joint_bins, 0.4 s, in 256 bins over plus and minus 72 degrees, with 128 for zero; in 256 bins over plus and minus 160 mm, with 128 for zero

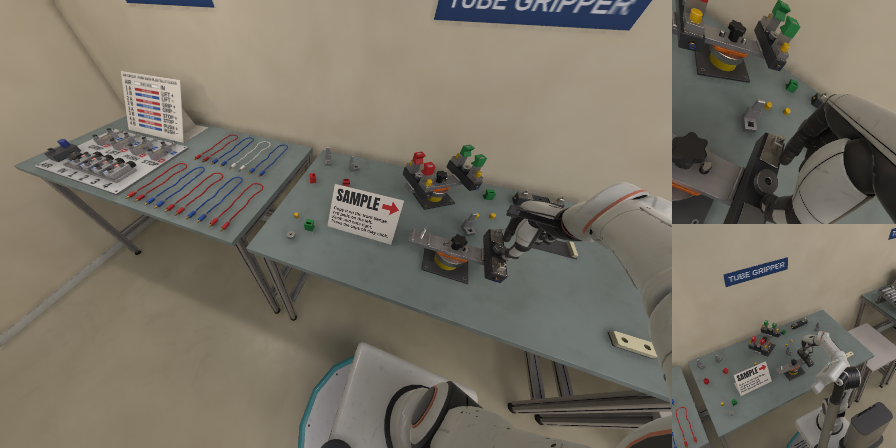R joints 21 -14 127 8 37 -37, 521 -118 141, 1 -1 -100, 100 -10 1, 26, tips 22 34 177, 21 101 178, 9 62 105, -14 57 94, -30 56 85. Torso joints 400. Base. Camera 13 185 643, 61 25 -76, 38 -93 0

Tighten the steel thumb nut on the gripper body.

128 127 125 125 132 129 51 127 127 128 128 127 128 128 128 128 128 128 128 128 128 128 128 128 128 128
